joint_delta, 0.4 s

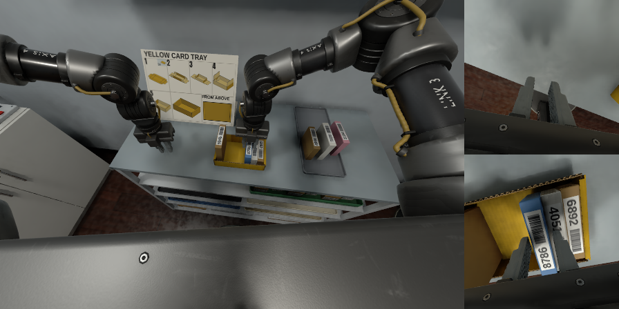R joints 104 10 -117 106 -63 6 14, 475 -92 81, 0 0 -100, -17 -98 0, 32. L joints 108 32 -120 118 -65 4 -5, 462 231 97, 0 0 -100, 3 -100 0, 22. Torso joints 746. Base. Head -3 58. Camera 119 -4 587, 53 -3 -85, -5 -100 0

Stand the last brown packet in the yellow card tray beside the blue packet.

R520501502508501517506500 L502501501501499501501500 T499 B500500500
